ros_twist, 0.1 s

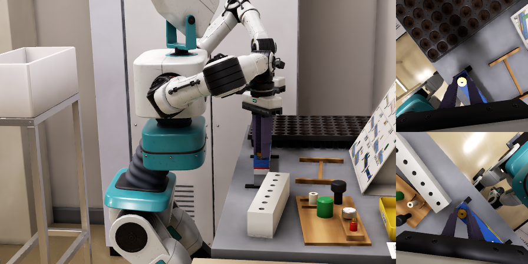R 309 -201 109, 0 0 -100, -56 83 0, 25. L 329 102 109, 0 0 -100, 85 -52 0, 27. Base. Camera 252 -1898 615, -7 96 -25, 100 7 -3

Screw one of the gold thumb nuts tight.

right_twist: {linear: {x: 0.000, y: 0.000, z: 0.000}, angular: {x: -0.01, y: 0.01, z: -2.15}}
right_gripper: {position: 0.000}
left_twist: {linear: {x: 0.000, y: 0.000, z: 0.000}, angular: {x: 0.00, y: 0.00, z: -2.11}}
left_gripper: {position: 0.000}
cmd_vel: {linear: {x: 0.000, y: 0.000}, angular: {z: 0.00}}
